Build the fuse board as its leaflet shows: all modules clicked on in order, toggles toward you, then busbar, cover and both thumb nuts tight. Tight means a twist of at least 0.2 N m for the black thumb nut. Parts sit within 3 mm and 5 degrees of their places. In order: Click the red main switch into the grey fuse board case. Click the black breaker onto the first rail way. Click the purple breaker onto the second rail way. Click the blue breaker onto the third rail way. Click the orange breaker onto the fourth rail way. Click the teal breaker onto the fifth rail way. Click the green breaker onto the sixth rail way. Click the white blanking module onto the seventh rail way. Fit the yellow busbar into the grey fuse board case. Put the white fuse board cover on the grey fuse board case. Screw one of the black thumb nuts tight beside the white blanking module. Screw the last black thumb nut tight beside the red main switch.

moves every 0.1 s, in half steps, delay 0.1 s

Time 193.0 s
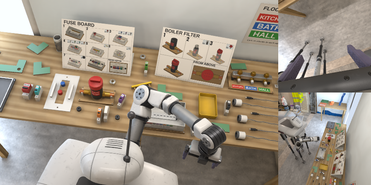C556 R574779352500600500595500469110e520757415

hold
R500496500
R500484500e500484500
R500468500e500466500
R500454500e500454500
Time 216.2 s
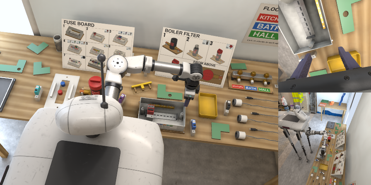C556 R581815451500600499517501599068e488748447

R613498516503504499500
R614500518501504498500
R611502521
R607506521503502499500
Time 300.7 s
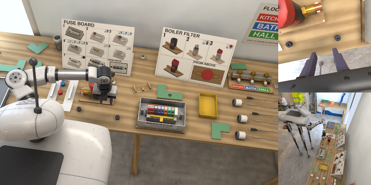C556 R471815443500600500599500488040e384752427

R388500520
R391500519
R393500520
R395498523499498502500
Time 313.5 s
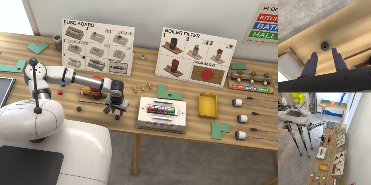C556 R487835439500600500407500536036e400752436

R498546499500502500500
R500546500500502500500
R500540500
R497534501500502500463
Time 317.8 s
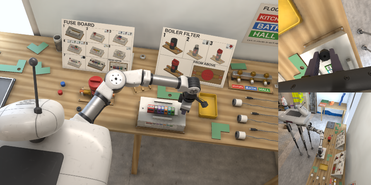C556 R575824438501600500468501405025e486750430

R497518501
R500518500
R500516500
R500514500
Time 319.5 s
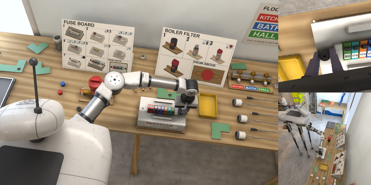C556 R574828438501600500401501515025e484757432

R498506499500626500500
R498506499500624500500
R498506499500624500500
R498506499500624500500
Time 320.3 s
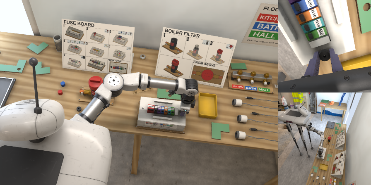C556 R574828438500600500534500594025e484762433

R498506499500624500500
R498506499500624500500
R498506499499624502500
R498506499500626500500
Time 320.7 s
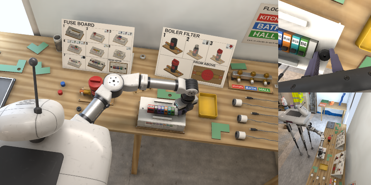C556 R574828438500600500594500534025e484763433

R498506499500626500500
R498506499502624501500
R498506499502624501500
R498506499501624503500
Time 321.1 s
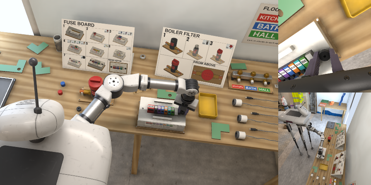C556 R574829438500600500586500449025e484764433

R498506499501618503500
R498506499499576502500
R498506499499532502500
R498506499502506501500
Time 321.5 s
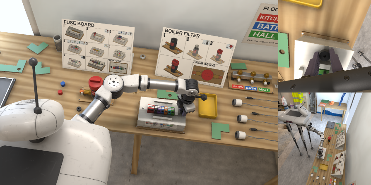C556 R574829438500600500528500404025e484765433

hold
hold
R498506499499500502514
R498506499499500502506
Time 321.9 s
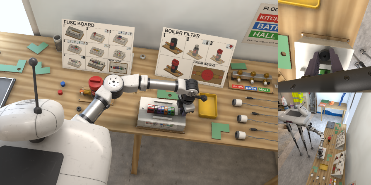C556 R574829438500600500526500403025e484765433

hold
hold
hold
hold
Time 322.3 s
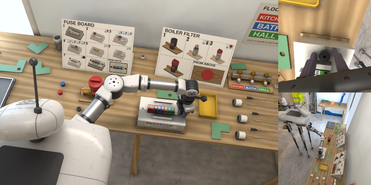C556 R574829438500600500526500403035e484766433

R500498500500492500500
R498488499500452500500
R498478499500406500500
R498476499500382500500
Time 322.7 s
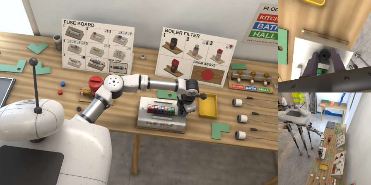C556 R574828438500600500547500412031e484765433

R500484500500376500500
R500492500500376500500
R500498500500376500500
R500500500500376500500
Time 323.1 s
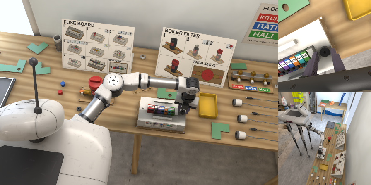C556 R574825438500600500598500480031e484762433

R500500500500376500500
R500498500500378500500
R500498500500378500500
R500500500500376500500
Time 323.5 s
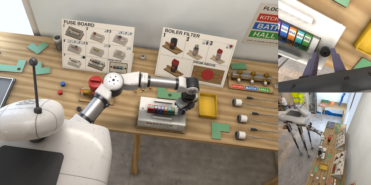C556 R574825438500600500578500563031e484761433

R500500500500376500500
R500500500500376500500
R500500500500376500500
R500500500500376500500
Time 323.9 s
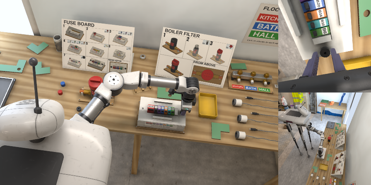C556 R574825438500600500500500600031e484759433

R500500500500376500500
R500500500500378500500
R500500500500378500500
R500500500500376500500
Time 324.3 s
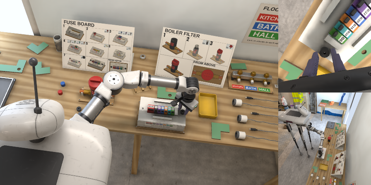C556 R574825438500600500423501564031e484757432

R500500500500376500500
R500500500500376500500
R500502500500376500500
R500506500500376500500
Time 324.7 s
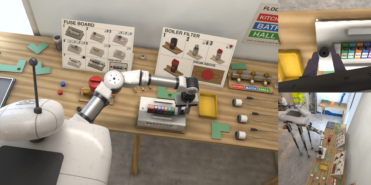C556 R574825438501600500402501480031e484754432

R502512501500376500500
R502518501500378500500
R499524502500386500469
R497516501500426500500
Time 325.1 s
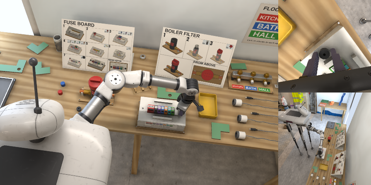C556 R574828438500600501452501412031e485753431

R498506499500470500500
R500500500
hold
hold
R500500500500508500500
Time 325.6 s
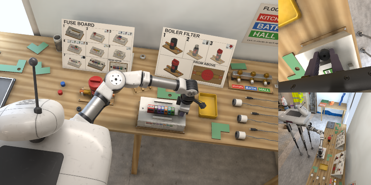C556 R574829438500600501474501404025e485753431

R500500500500550500500
R500502500500596500500
R501500498500620500500
R501500498500624500500
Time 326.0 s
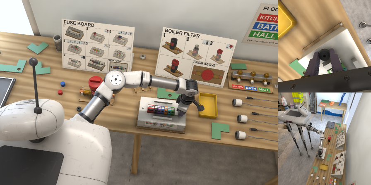C556 R574829438501600500443501418025e485754431

R499500497500624500500
R499500497500624500500
R499500497500624500500
R500500496500624500500
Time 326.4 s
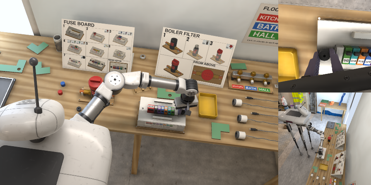C556 R574829439501600500400501492025e484757432

R497500497500624500500
R497500497500626500500
R497500497500626500500
R497500497500624500500
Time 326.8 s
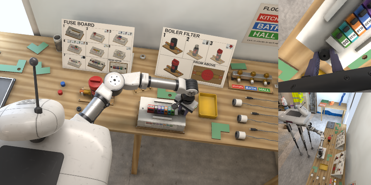C556 R574829439501600500431501573025e484759432

R496500498500624500500
R495500498502626501500
R495500498502626501500
R496500500501624503500
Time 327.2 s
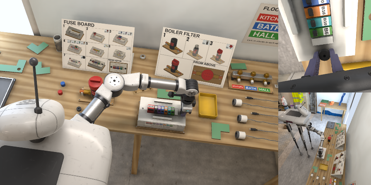C556 R575829438501600499514500599025e484761433

R496500500499624502500
R496500500500624500500
R497500503502624501500
R497500503502624501500
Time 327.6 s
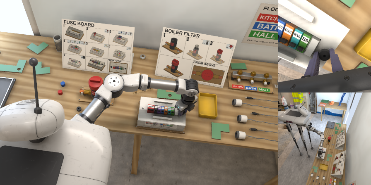C556 R574829438500600499586500552025e484763433

R497500503502624501500
R498500504502626501500
R498500504500626500500
R498500504500624500500
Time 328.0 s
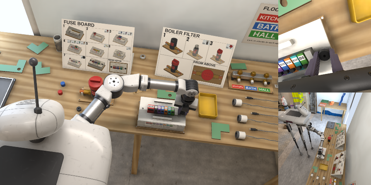C556 R574829438500600500594500465025e484764433

R499500502502624501500
R499500502500616500500
R500500500500574500500
R500500500500530500500
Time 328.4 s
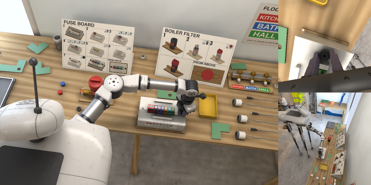C556 R574829438500600500534500406025e484765433

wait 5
R501500498
hold
hold
R501500498500500500515
R501500498500500500506
hold
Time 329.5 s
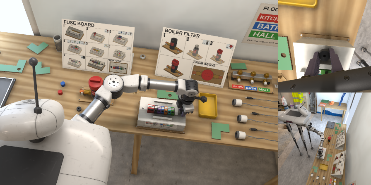C556 R574829438500600500521500402025e484765433

hold
R500494500500474500500
R499484502500426500500
R501478503500390500500
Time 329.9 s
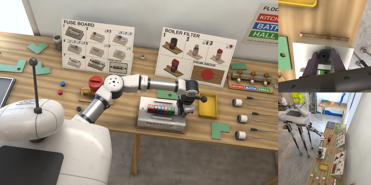C556 R574829438500600500527500404031e484765433

R502480501500378500500
R501486498500376500500
R498494499500376500500
R498500499500376500500
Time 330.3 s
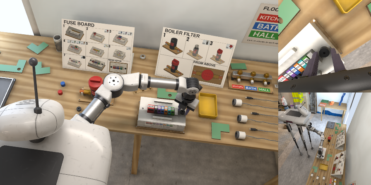C556 R574825438500600500589500455031e484762433

R500500500500376500500
R500500500500378500500
R500500500500378500500
R500500500500376500500
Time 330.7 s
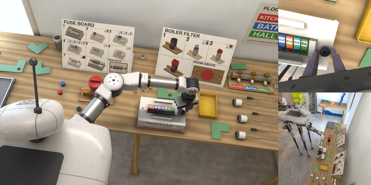C556 R574825438500600500591500540031e484761433

R500500500500376500500
R500500500500376500500
R500500500500376500500
R500500500500376500500
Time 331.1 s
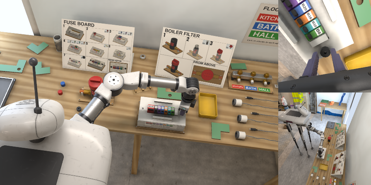C556 R574825438500600500527500596031e484759433

R500500500500376500500
R500500500500378500500
R500500500500378500500
R500500500500376500500
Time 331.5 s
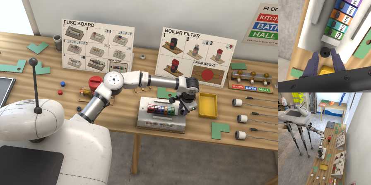C556 R574825438500600500442500582031e484757432

R501500498500376500500
R500500500500376500500
R500500500500376500500e502480495
R500502500500376500500
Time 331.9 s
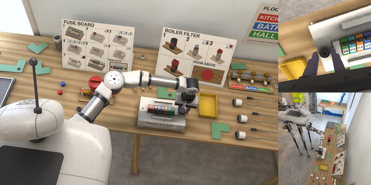C556 R574825438500600500400500507031e484755432

R500506500500378500500
R500516500500378500500
R498522499500376500500
R498522499500402500469
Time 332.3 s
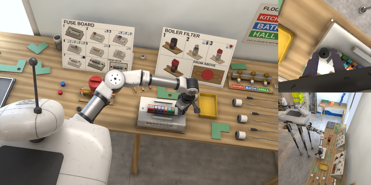C556 R574827438501600500431501427031e485752431

R498510499500450500500
hold
hold
hold
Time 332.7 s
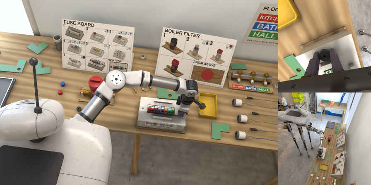C556 R574829438501600501470501405025e485751430

hold
R500500496499528502500
R500500496499574502500
R500500496499610502500
R500500496499624502500
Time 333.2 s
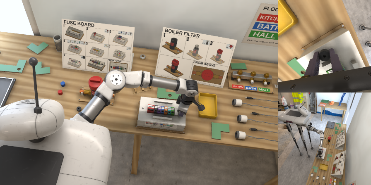C556 R574829438500600501450501414025e485752430

R500500496499626502500
R498500495499626502500
R498500495499626502500
R498500495499628502500
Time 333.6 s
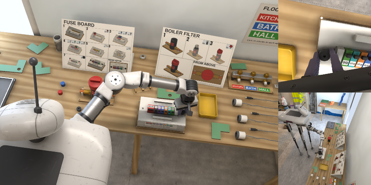C556 R574829439501600501401501483025e485755432

R498500495499628502500
R498500495499626502500
R496500494499626502500
R495500496499626502500
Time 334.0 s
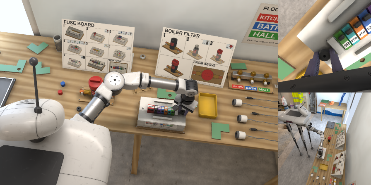C556 R574829438501600500425501566025e484758432

R495500496499626502500
R495500496499626502500
R495500496501626503500
R495500496502628501500
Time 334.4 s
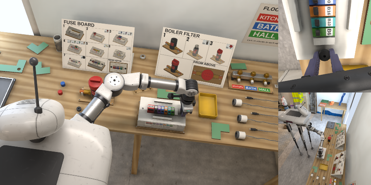C556 R575830438501600499503501600025e484761433

R495500496500628500500
R495500498499626502500
R496500498499626502500
R496500498499626502500
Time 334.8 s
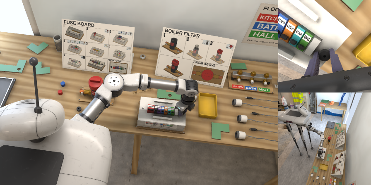C556 R574830438500600500580500561025e484762433

R496500498502626501500
R496500498502626501500
R498500499501626503500
R498500499499626502500
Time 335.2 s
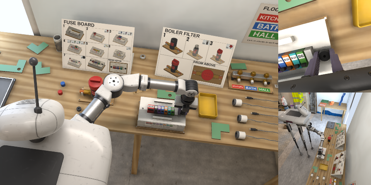C556 R574830438500600500597500477025e484764433

R498500499499626502500
R498500499502626501500
R500500500502598501500
R501500498500550500500
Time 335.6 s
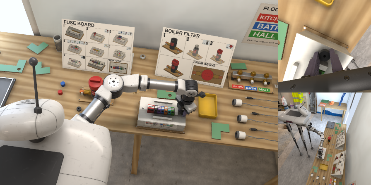C556 R574830438500600500543500410025e484765433

hold
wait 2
R501500498500500500515
R501500498500500500506
hold
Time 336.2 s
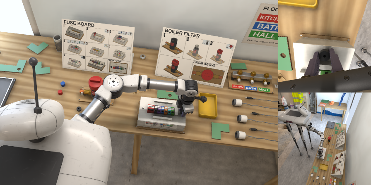C556 R574830438500600500522500402025e484765433

hold
hold
hold
R499494502500474500500
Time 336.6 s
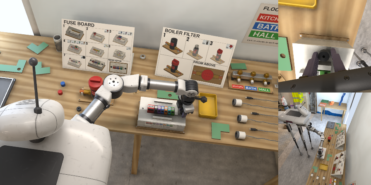C556 R574830438500600500522500402031e484765433

R499484502500428500500
R499478502499390502500
R498480499499378502500
R500488500500376500500
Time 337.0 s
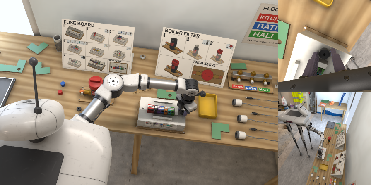C556 R574827438500600500561500421031e484764433

R500496500500376500500
R500500500500376500500
R501500498500376500500
R501500498500378500500
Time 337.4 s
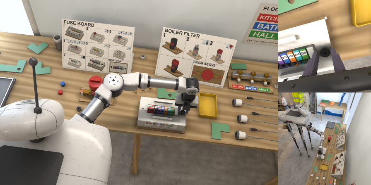C556 R574826438500600500600500498031e484762433

R500500500500378500500
R499498502500376500500
R500498500500376500500
R500500500500376500500
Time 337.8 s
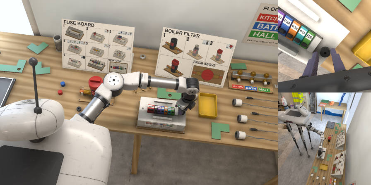C556 R574825438500600500565500576031e484760433

R501500498500376500500
R500500500500376500500
R500500500500378500500e502482496
R500500500500378500500
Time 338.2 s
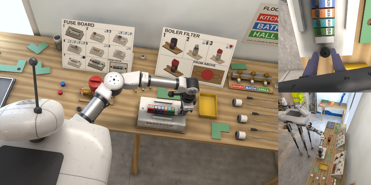C556 R574825438500600499482501598031e484758432

R500500500500376500500
R500500500500376500500
R500500500500376500500
R500500500500376500500
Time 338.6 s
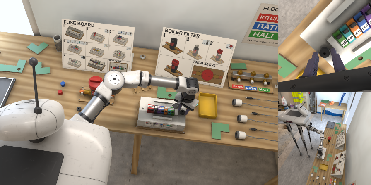C556 R574825438500600499413501549031e484755432

R500500500500376500500
R500502500500376500500
R498508499500376500500
R501516498500378500500
